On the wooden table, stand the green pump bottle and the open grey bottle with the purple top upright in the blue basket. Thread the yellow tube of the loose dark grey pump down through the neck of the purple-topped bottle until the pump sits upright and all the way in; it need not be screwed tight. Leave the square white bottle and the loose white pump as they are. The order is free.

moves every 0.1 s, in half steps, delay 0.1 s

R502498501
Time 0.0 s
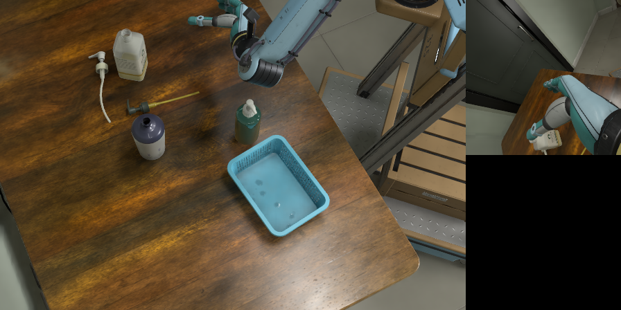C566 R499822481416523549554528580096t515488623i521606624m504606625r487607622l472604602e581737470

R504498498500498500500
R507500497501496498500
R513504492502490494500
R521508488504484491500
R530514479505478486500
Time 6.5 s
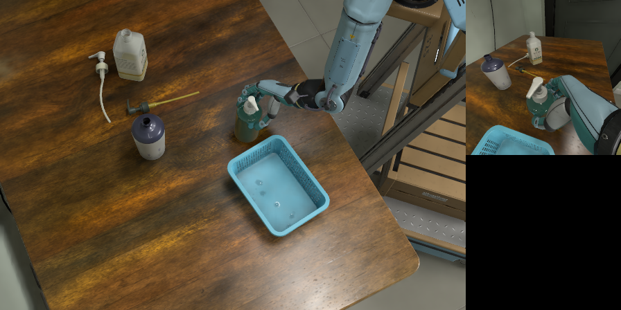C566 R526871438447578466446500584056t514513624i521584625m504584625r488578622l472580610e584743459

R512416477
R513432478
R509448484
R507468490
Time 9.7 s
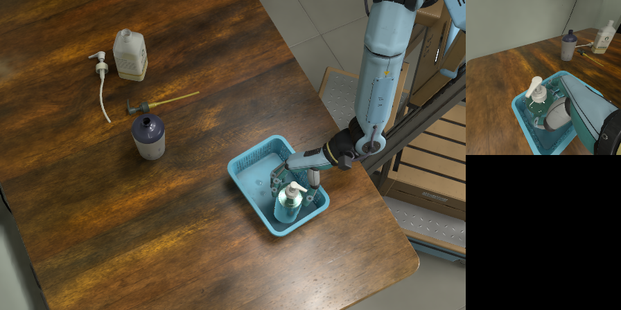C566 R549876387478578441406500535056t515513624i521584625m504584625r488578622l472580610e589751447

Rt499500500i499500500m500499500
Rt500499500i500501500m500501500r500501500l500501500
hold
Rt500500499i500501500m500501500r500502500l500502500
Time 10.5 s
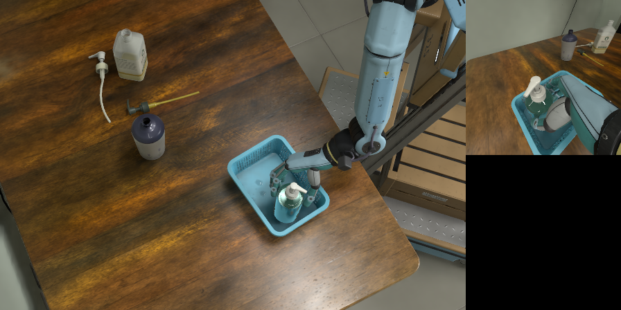C566 R549876387478578441406500535063t515509624i521587626m504587625r488581622l472583610e589751447

Rt500494500i500504500m500505500
Ri499500500m500501500l501504499
Ri500499500
Ri500499500e491500506
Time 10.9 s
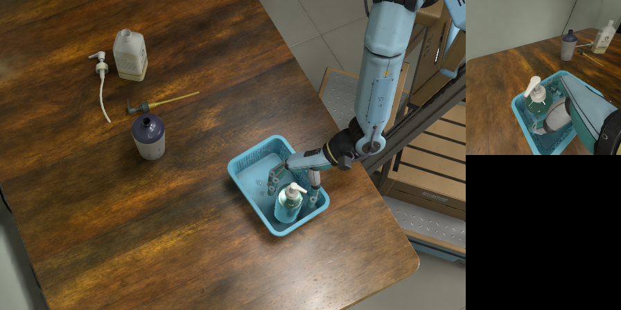C566 R549876387478578441406500535079t515500624i521595626m504594625r488593622l472594607e589751447

Re476504510
Re465506514
Rt500499500i500501500m500501500r500502500l499503499e461506517
R502492504t500495500i500505500m500505500r500505500l499505498
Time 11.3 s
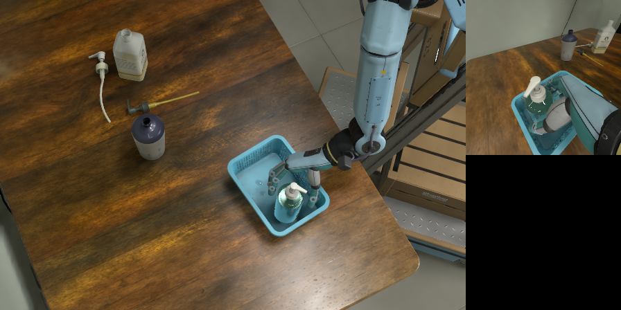C566 R549876387478578441406500535078t515500624i521594626m504594625r488593622l473593608e586752448

R504486508r500505500l499505498
R508472516
R510458527m500501500
R515438538
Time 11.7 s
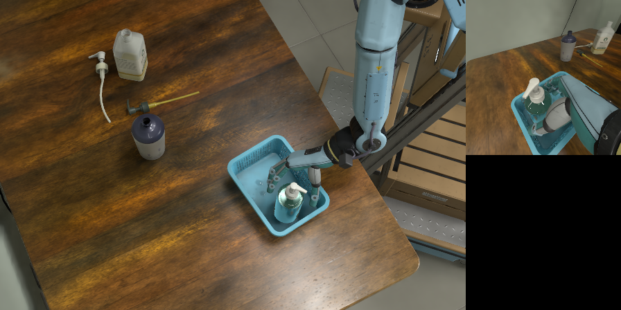C566 R550874388478578441406500535088t515495624i521599626m504598625r487598622l472598606e583751451

R517420544
R519406546
R519396543
R515398538
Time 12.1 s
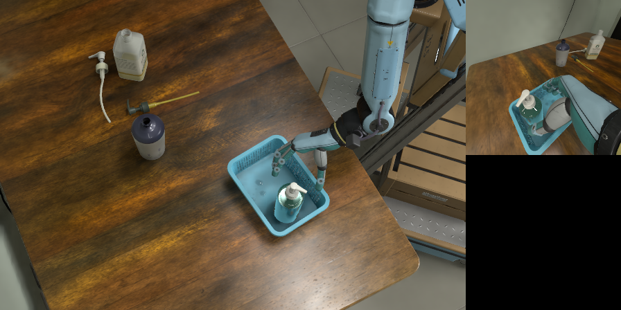C566 R552864394478578441406500535088t515495624i521599626m504598625r487599622l472599605e589739460

R514406532
R510428524
R508448516
R504470508
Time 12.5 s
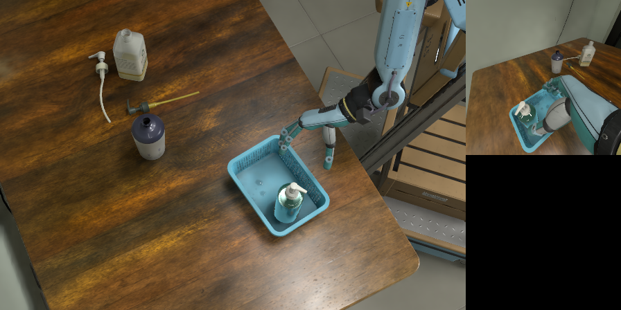C566 R554847400478578441406500535088t515495624i521599626m504598625r487599622l472599605e598728474

hold
hold
hold
hold
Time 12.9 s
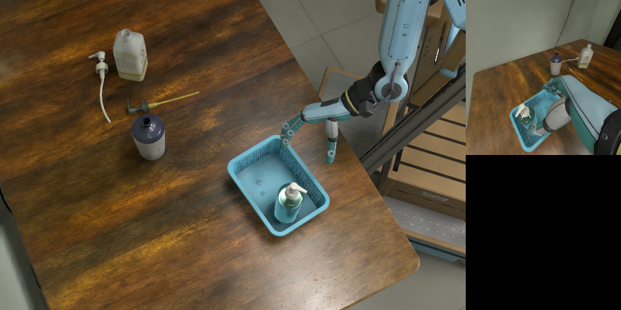C566 R555842401478578441406500535088t515495624i521599626m504598625r487599622l472599605e600726477

Rm500499500
Rt500499500i498502500m500489500r500494500l500499500
Rt500496500i496504499m500463486r500470495l502483505
Rt500494499i495506498m502449462r501447473l506454496
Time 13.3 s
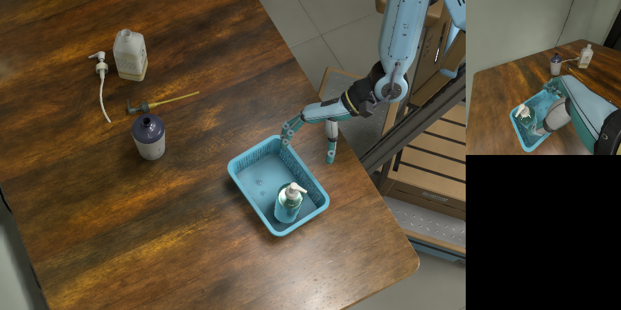C566 R555842401478578441406500535088t515495624i521599626m504598625r487599622l472599605e600726477

Rt500494499i496505498m502460454r503450450l508442471
Rm502482467r501472455l505460452
Rr500493473l501486459
Rm500499494r501500490l500500482
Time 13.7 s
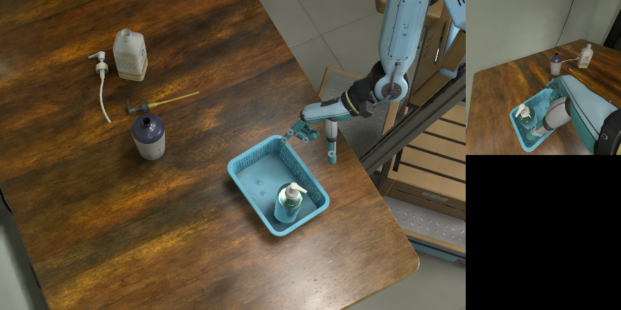C566 R555842401478578441406500535072t515489623i516605624m506545585r489541585l478543592e600726477

Rm500500496l500501495
Rr501501497
hold
Rr500500499l500500498
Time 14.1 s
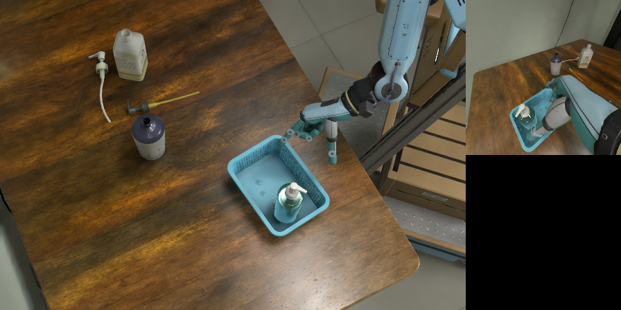C566 R555842401478578441406500535072t515488623i515606623m506544575r490540567l479539561e600726477

Rl500500499
hold
hold
hold
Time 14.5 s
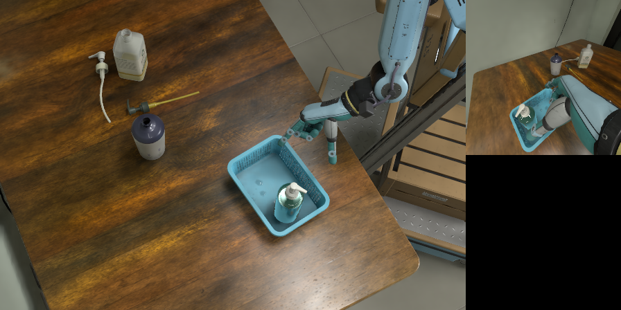C566 R555842401478578441406500535072t515488623i515606623m506544575r490540566l478539560e600726477

hold
hold
hold
hold
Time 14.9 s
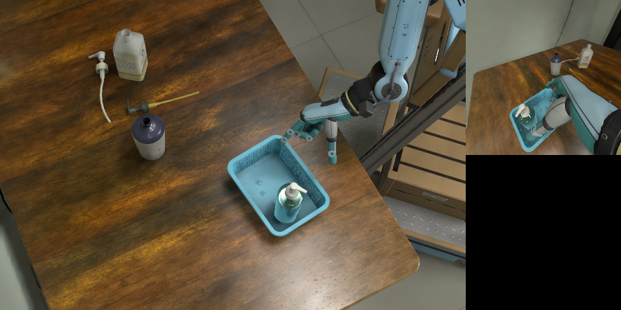C566 R555842401478578441406500535072t515488623i515606623m506544575r490540566l478539560e600726477

hold
hold
hold
hold
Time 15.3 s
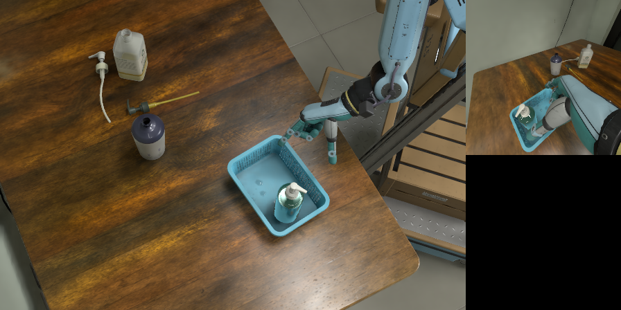C566 R555842401478578441406500535072t515488623i515606623m506544575r490540566l478539560e600726477

hold
hold
hold
hold
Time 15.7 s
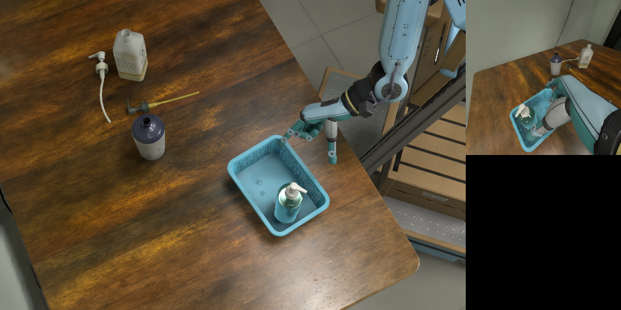C566 R555842401478578441406500535072t515488623i515606623m506544575r490540566l478539560e600726477

hold
hold
hold
hold
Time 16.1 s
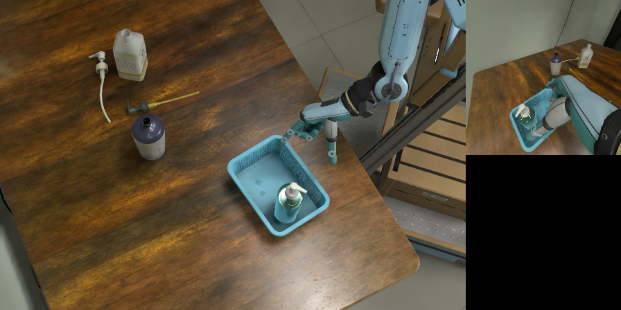C566 R555842401478578441406500535072t515488623i515606623m506544575r490540566l478539560e600726477

hold
hold
hold
hold
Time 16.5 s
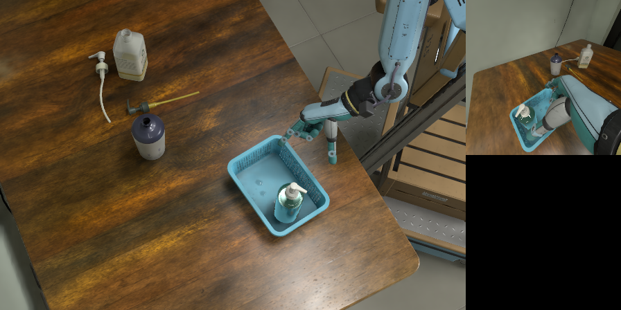C566 R555842401478578441406500535072t515488623i515606623m506544575r490540566l478539560e600726477

hold
hold
hold
hold
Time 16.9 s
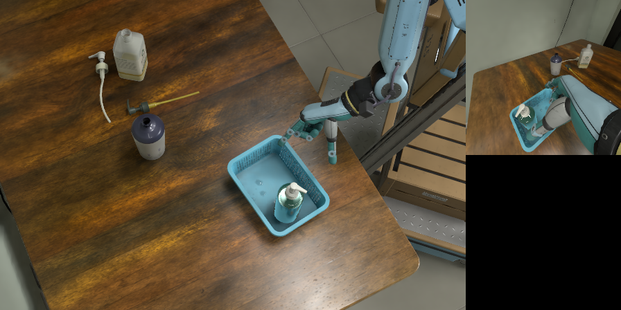C566 R555842401478578441406500535072t515488623i515606623m506544575r490540566l478539560e600726477

hold
hold
hold
hold
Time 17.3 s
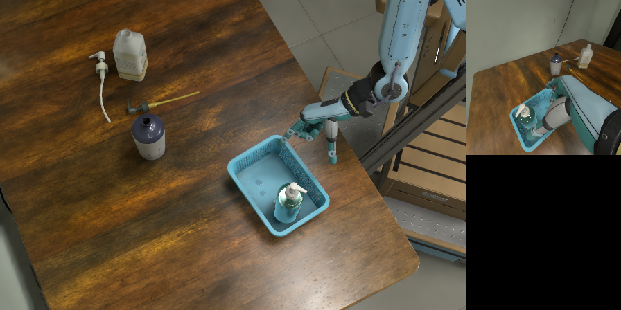C566 R555842401478578441406500535072t515488623i515606623m506544575r490540566l478539560e600726477

hold
hold
hold
hold
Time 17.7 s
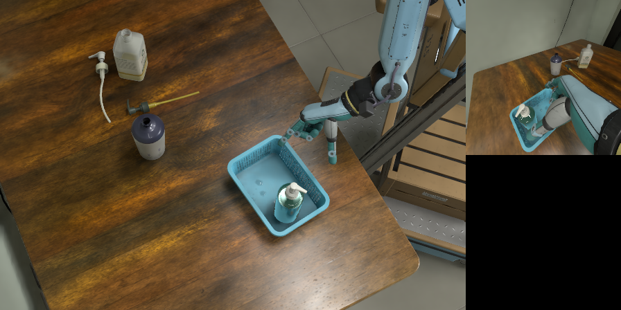C566 R555842401478578441406500535072t515488623i515606623m506544575r490540566l478539560e600726477

hold
hold
hold
hold
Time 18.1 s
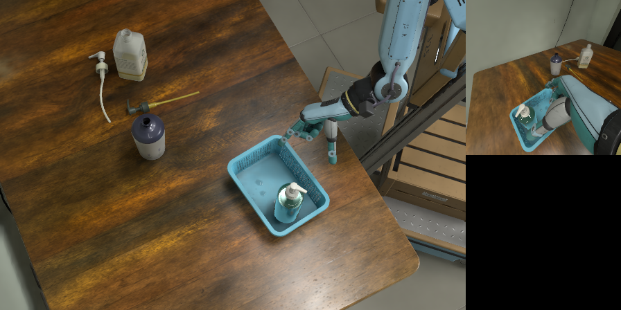C566 R555842401478578441406500535072t515488623i515606623m506544575r490540566l478539560e600726477

hold
hold
hold
hold
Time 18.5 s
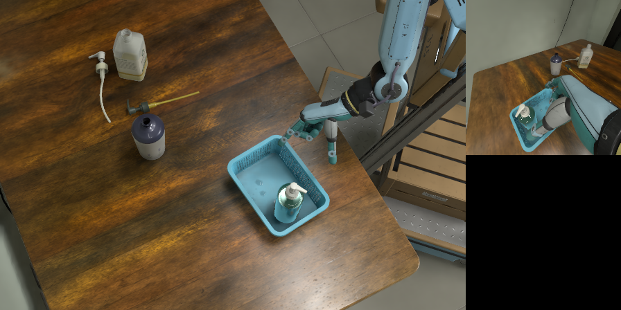C566 R555842401478578441406500535072t515488623i515606623m506544575r490540566l478539560e600726477

hold
hold
hold
hold
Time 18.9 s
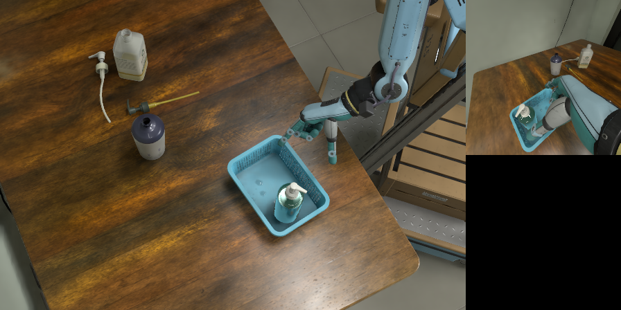C566 R555842401478578441406500535072t515488623i515606623m506544575r490540566l478539560e600726477

hold
hold
hold
hold
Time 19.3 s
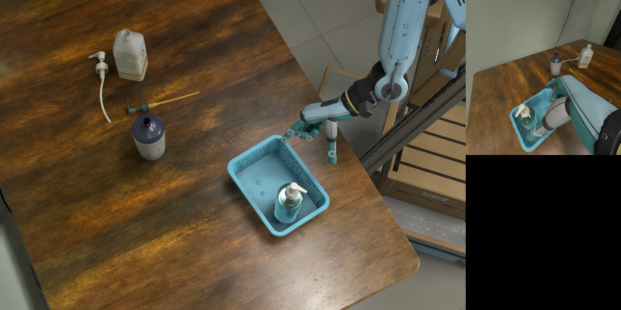C566 R555842401478578441406500535072t515488623i515606623m506544575r490540566l478539560e600726477

hold
hold
hold
hold
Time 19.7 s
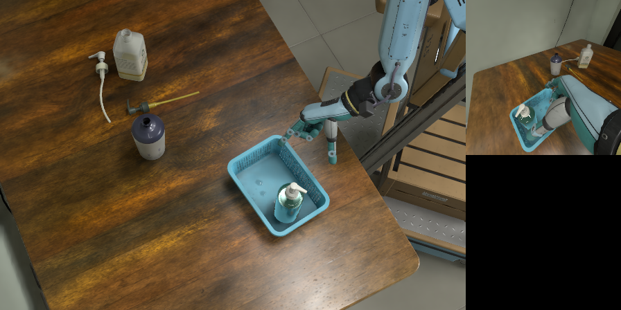C566 R555842401478578441406500535072t515488623i515606623m506544575r490540566l478539560e600726477

hold
hold
hold
hold
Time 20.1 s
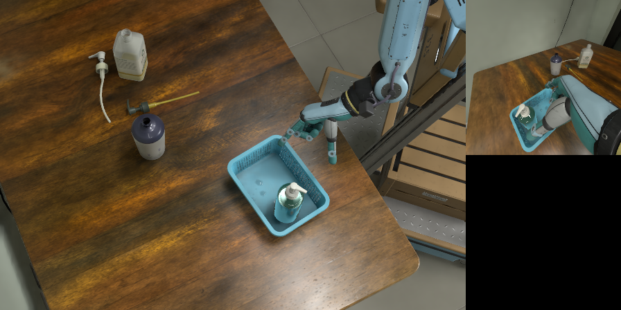C566 R555842401478578441406500535072t515488623i515606623m506544575r490540566l478539560e600726477

hold
hold
hold
hold
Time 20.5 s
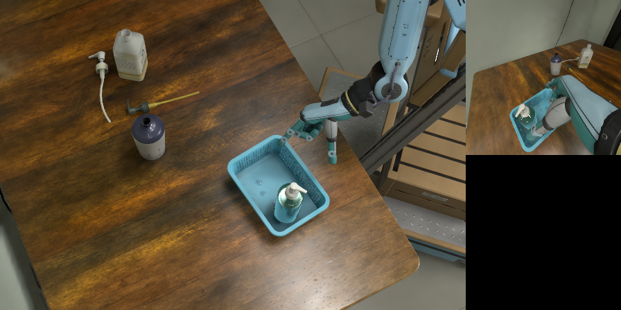C566 R555842401478578441406500535072t515488623i515606623m506544575r490540566l478539560e600726477

hold
hold
hold
hold
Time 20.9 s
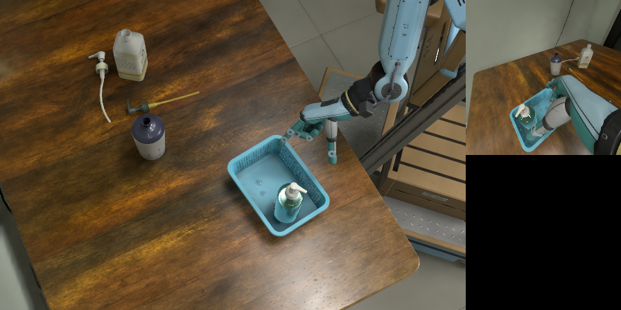C566 R555842401478578441406500535072t515488623i515606623m506544575r490540566l478539560e600726477

hold
hold
hold
hold
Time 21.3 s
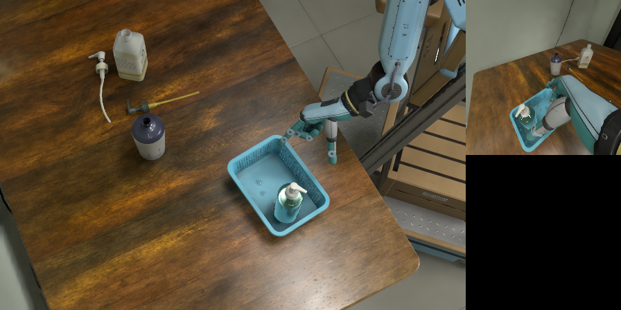C566 R555842401478578441406500535072t515488623i515606623m506544575r490540566l478539560e600726477

hold
hold
hold
hold
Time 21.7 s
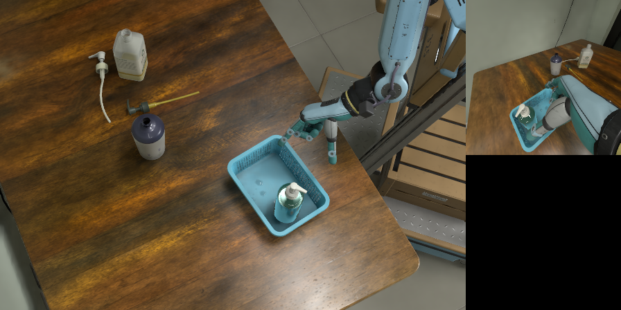C566 R555842401478578441406500535072t515488623i515606623m506544575r490540566l478539560e600726477

hold
hold
hold
hold
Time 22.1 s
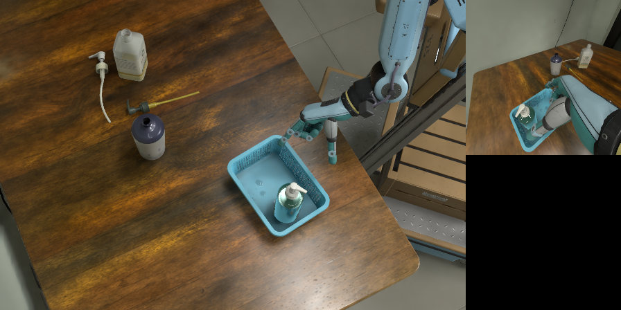C566 R555842401478578441406500535072t515488623i515606623m506544575r490540566l478539560e600726477

hold
hold
hold
hold
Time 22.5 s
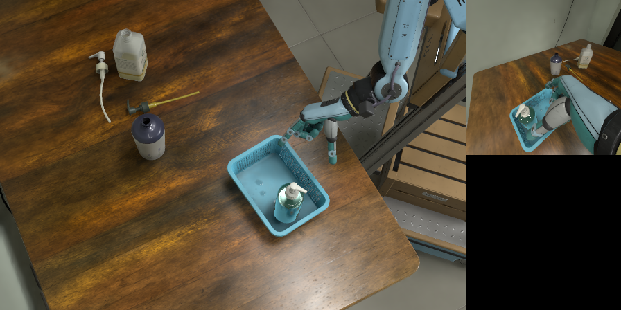C566 R555842401478578441406500535072t515488623i515606623m506544575r490540566l478539560e600726477

hold
hold
hold
hold
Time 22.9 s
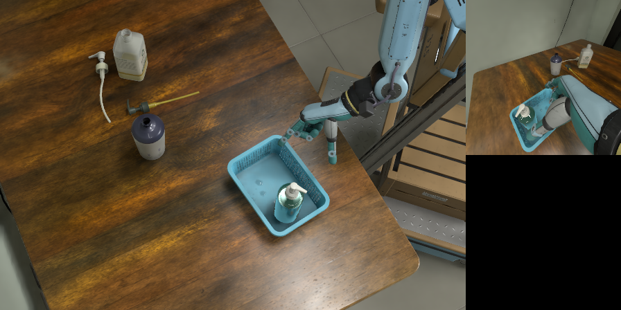C566 R555842401478578441406500535072t515488623i515606623m506544575r490540566l478539560e600726477

hold
hold
hold
hold
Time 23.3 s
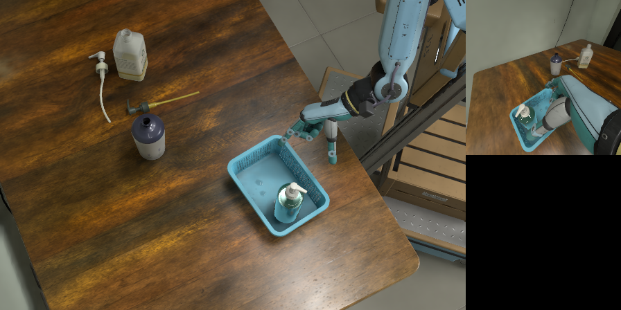C566 R555842401478578441406500535072t515488623i515606623m506544575r490540566l478539560e600726477

hold
hold
hold
hold
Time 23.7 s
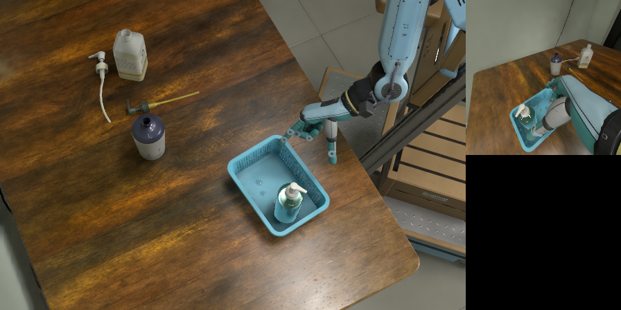C566 R555842401478578441406500535072t515488623i515606623m506544575r490540566l478539560e600726477

hold
hold
hold
hold
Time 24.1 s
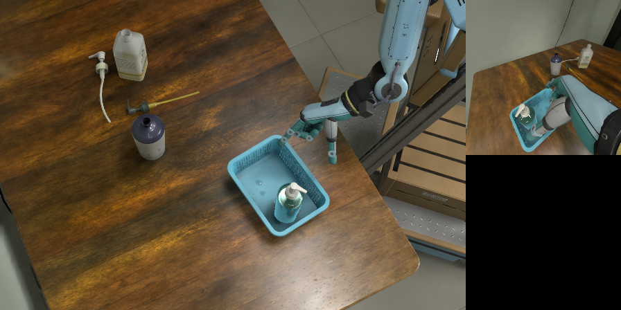C566 R555842401478578441406500535072t515488623i515606623m506544575r490540566l478539560e600726477

hold
hold
hold
hold
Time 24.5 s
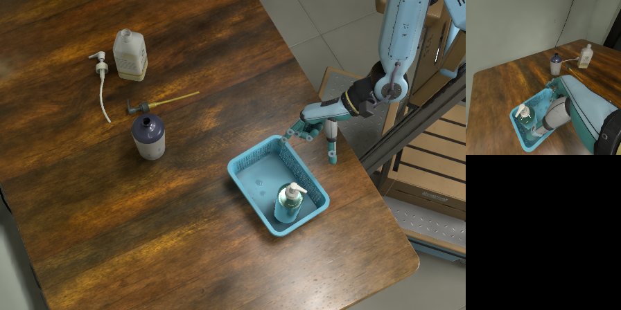C566 R555842401478578441406500535072t515488623i515606623m506544575r490540566l478539560e600726477

hold
hold
hold
hold
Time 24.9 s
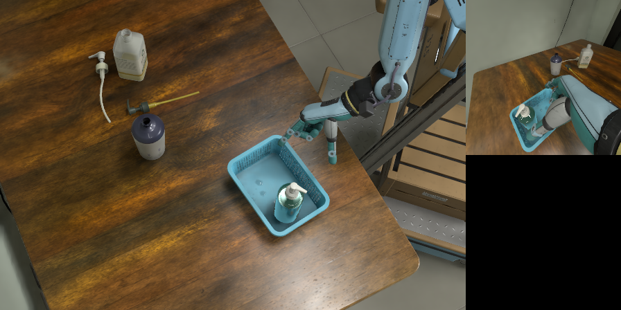C566 R555842401478578441406500535072t515488623i515606623m506544575r490540566l478539560e600726477

hold
hold
hold
hold
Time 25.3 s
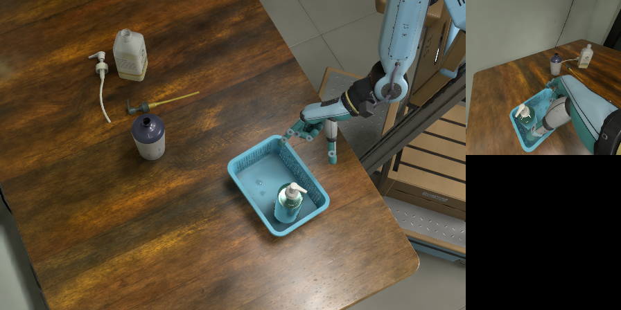C566 R555842401478578441406500535072t515488623i515606623m506544575r490540566l478539560e600726477

hold
hold
hold
hold
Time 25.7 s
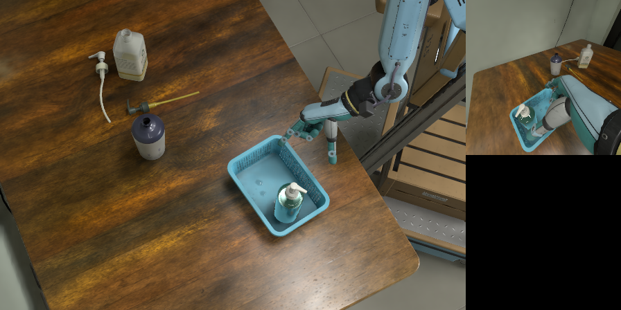C566 R555842401478578441406500535072t515488623i515606623m506544575r490540566l478539560e600726477

hold
hold
hold
hold
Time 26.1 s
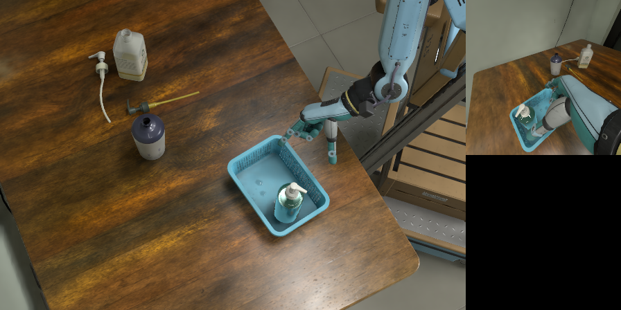C566 R555842401478578441406500535072t515488623i515606623m506544575r490540566l478539560e600726477

hold
hold
hold
hold
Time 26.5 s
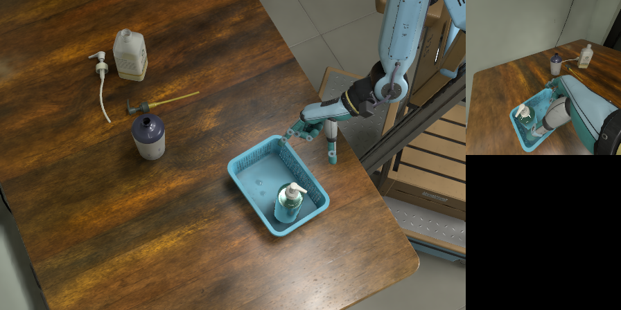C566 R555842401478578441406500535072t515488623i515606623m506544575r490540566l478539560e600726477

hold
hold
hold
hold
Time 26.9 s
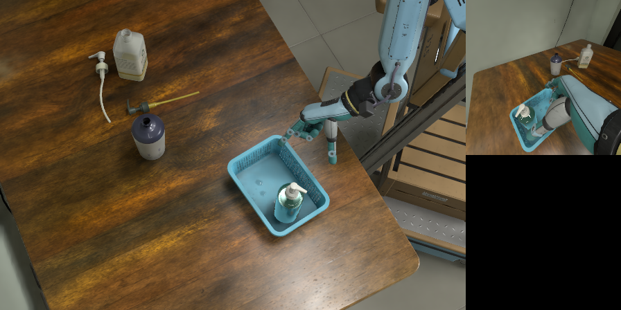C566 R555842401478578441406500535072t515488623i515606623m506544575r490540566l478539560e600726477

hold
hold
hold
hold
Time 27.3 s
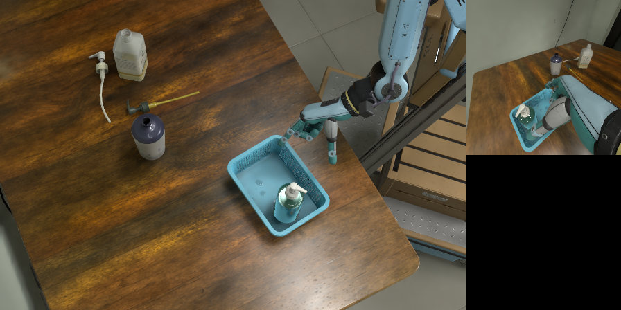C566 R555842401478578441406500535072t515488623i515606623m506544575r490540566l478539560e600726477

hold
hold
hold
hold
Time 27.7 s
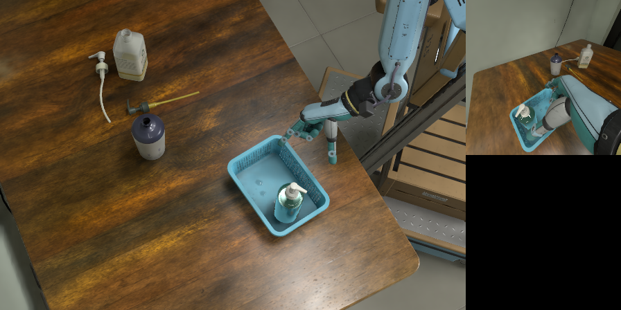C566 R555842401478578441406500535072t515488623i515606623m506544575r490540566l478539560e600726477

hold
hold
hold
hold
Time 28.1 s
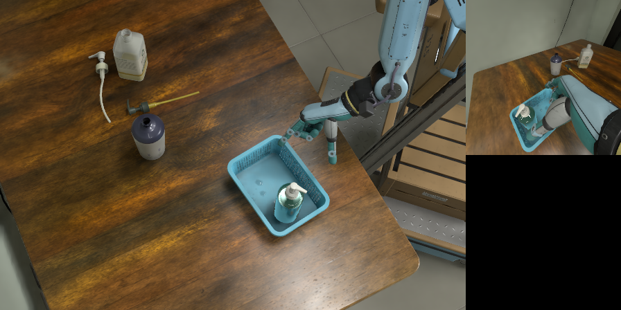C566 R555842401478578441406500535072t515488623i515606623m506544575r490540566l478539560e600726477

hold
hold
hold
hold
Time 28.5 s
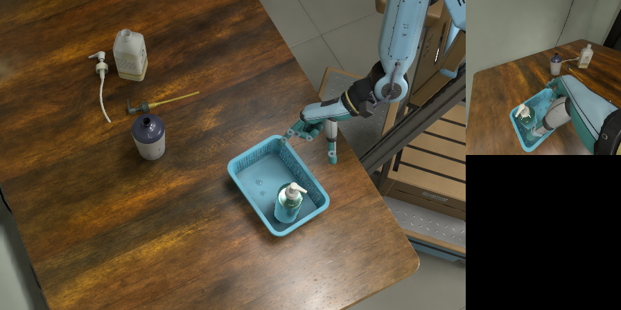C566 R555842401478578441406500535072t515488623i515606623m506544575r490540566l478539560e600726477

hold
hold
hold
hold
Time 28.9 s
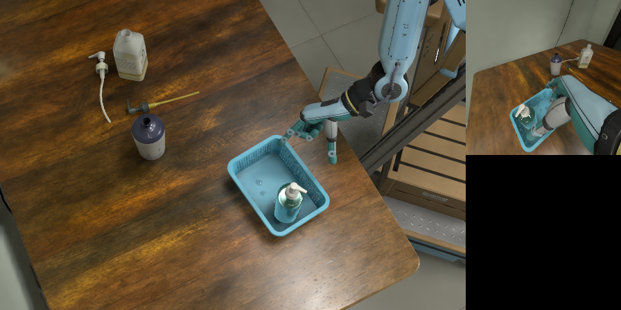C566 R555842401478578441406500535072t515488623i515606623m506544575r490540566l478539560e600726477

hold
hold
hold
hold
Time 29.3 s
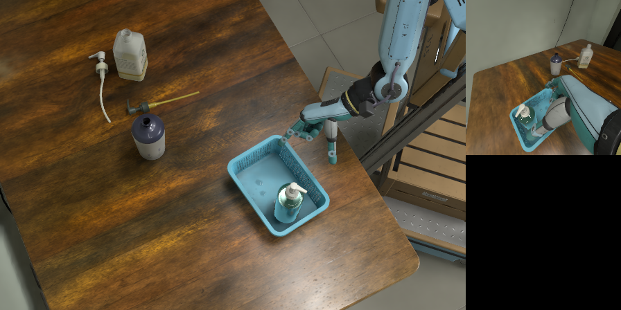C566 R555842401478578441406500535072t515488623i515606623m506544575r490540566l478539560e600726477

hold
hold
hold
hold
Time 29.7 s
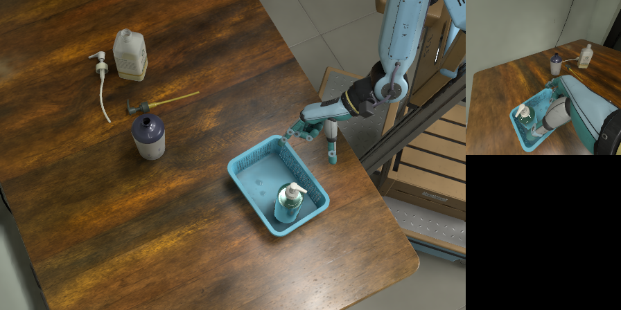C566 R555842401478578441406500535072t515488623i515606623m506544575r490540566l478539560e600726477

hold
hold
R492498504500498497500t500502501i500496502
R481500509500494493500t500505501i500494502
